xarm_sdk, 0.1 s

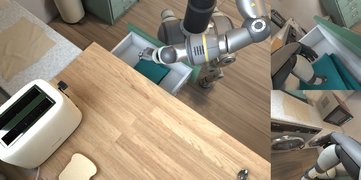R 550 23 1114, 0 0 -100, 100 0 0, 81, tips 13 -10 103, 18 89 104, 3 89 105, -11 90 102, -24 88 86. L 386 393 830, 0 -11 -99, -71 70 -8, 49, tips 13 -9 105, 18 -70 105, 4 -70 105, -10 -71 102, -23 -72 92. Camera 481 965 1696, -1 -43 -90, -99 9 -4
right.set_servo_cartesian([550.0, 22.6, 1114.2, 179.7, 0.0, 90.0])
right.set_gripper_position(850)
right.move_thumb(12.5, -10.3, 103.3)
right.move_index(17.7, 89.0, 104.3)
right.move_middle(3.3, 89.5, 105.3)
right.move_ring(-10.5, 89.9, 102.2)
right.move_little(-23.7, 87.8, 85.8)
left.set_servo_cartesian([386.2, 392.8, 829.9, -175.2, -4.5, -135.1])
left.set_gripper_position(515)
left.move_thumb(12.6, -8.7, 104.6)
left.move_index(17.7, -70.1, 105.4)
left.move_middle(3.5, -70.3, 105.2)
left.move_ring(-10.3, -70.6, 102.2)
left.move_little(-22.9, -72.2, 92.4)

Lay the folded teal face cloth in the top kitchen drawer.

right.set_servo_cartesian([550.2, 22.6, 1114.7, 179.7, -0.1, 90.0])
left.set_servo_cartesian([399.7, 376.2, 825.1, -177.0, -6.0, -135.2])
left.set_gripper_position(469)
left.move_thumb(12.6, -11.3, 104.6)
left.move_index(17.7, -68.6, 105.4)
left.move_middle(3.5, -70.1, 105.2)
left.move_ring(-10.4, -70.4, 102.2)
left.move_little(-22.8, -72.4, 91.8)
